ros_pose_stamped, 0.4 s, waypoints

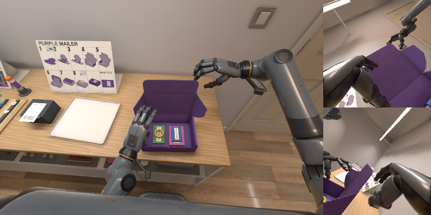R 550 -125 1095, 7 66 -75, 8 74 66, 49, tips 17 14 123, 26 77 124, 6 82 124, -16 83 121. L 405 75 983, 84 -25 -49, -47 14 -87, 96, tips 17 13 122, 29 -104 124, 6 -107 125, -18 -107 121. Base. Camera 123 6 1479, 59 5 -81, 8 -100 0
right_pose: {position: {x: 0.5497, y: -0.1251, z: 1.0955}, orientation: {x: 0.052, y: 0.934, z: 0.354, w: 0.019}}
right_gripper: {position: 0.0492}
right_thumb: {thumb_x: 0.0171, thumb_y: 0.0139, thumb_z: 0.1234}
right_index: {index_x: 0.0263, index_y: 0.0772, index_z: 0.1244}
right_middle: {middle_x: 0.0056, middle_y: 0.0820, middle_z: 0.1245}
right_ring: {ring_x: -0.0158, ring_y: 0.0828, ring_z: 0.1211}
left_pose: {position: {x: 0.4053, y: 0.0751, z: 0.9827}, orientation: {x: -0.517, y: 0.690, z: -0.406, w: 0.303}}
left_gripper: {position: 0.0960}
left_thumb: {thumb_x: 0.0167, thumb_y: 0.0126, thumb_z: 0.1217}
left_index: {index_x: 0.0288, index_y: -0.1040, index_z: 0.1242}
left_middle: {middle_x: 0.0056, middle_y: -0.1072, middle_z: 0.1247}
left_ring: {ring_x: -0.0180, ring_y: -0.1074, ring_z: 0.1214}
base: {forward: 0.0000, left: 0.0000, turn_left: 0.000}

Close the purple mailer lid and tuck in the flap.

right_pose: {position: {x: 0.5542, y: -0.0554, z: 1.1168}, orientation: {x: -0.023, y: 0.940, z: 0.342, w: -0.008}}
right_gripper: {position: 0.0371}
right_thumb: {thumb_x: 0.0171, thumb_y: 0.0192, thumb_z: 0.1234}
right_index: {index_x: 0.0260, index_y: 0.0699, index_z: 0.1244}
right_middle: {middle_x: 0.0056, middle_y: 0.0739, middle_z: 0.1245}
right_ring: {ring_x: -0.0155, ring_y: 0.0747, ring_z: 0.1211}
left_pose: {position: {x: 0.4336, y: 0.0345, z: 0.9735}, orientation: {x: -0.513, y: 0.688, z: -0.412, w: 0.307}}
left_thumb: {thumb_x: 0.0169, thumb_y: 0.0134, thumb_z: 0.1217}
left_index: {index_x: 0.0293, index_y: -0.1069, index_z: 0.1226}
left_middle: {middle_x: 0.0056, middle_y: -0.1074, middle_z: 0.1247}
left_ring: {ring_x: -0.0185, ring_y: -0.1074, ring_z: 0.1215}
